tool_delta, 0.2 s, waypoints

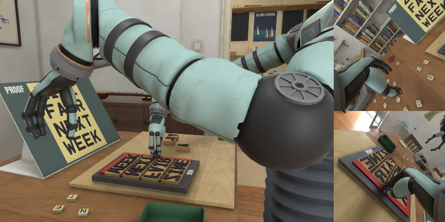R -29 260 754, 0 100 0, -28 0 -96, 0, tips 12 38 103, 19 42 105, 4 41 105. L -194 112 430, 0 100 0, 96 0 -29, 48, tips 13 -9 105, 18 -70 105, 4 -70 105. Base. Camera 313, 0 17 99, 100 0 0

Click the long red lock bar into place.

R499503501500499499500t501506498i497494498m500498499 L500500500500500500501t500500500i500501500m500500500 B501500500
